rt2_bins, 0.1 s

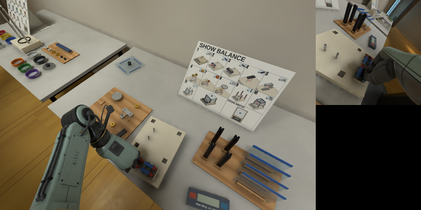R 361 290 68, 0 1 -100, 39 -92 -1, 0, tips 19 48 148, 22 62 150, 8 54 76, -14 52 68. Base. Camera 347 68 661, 34 50 -79, 80 -60 -3

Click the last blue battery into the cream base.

0 129 127 132 127 128 132 255 128 121 129 127 135 129 128 128 130 128 128 129 128 128 128
